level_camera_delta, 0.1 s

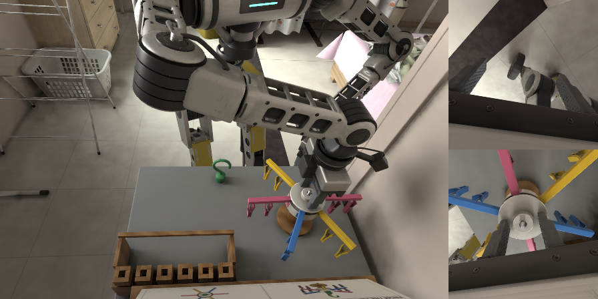R 222 478 311, 0 100 0, 6 0 -100, 46. L 376 763 652, 0 100 0, -76 0 -65, 110. Base. Camera 1405, 6 74 66, 100 -7 0

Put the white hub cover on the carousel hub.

R499485501500500500500 B500500500
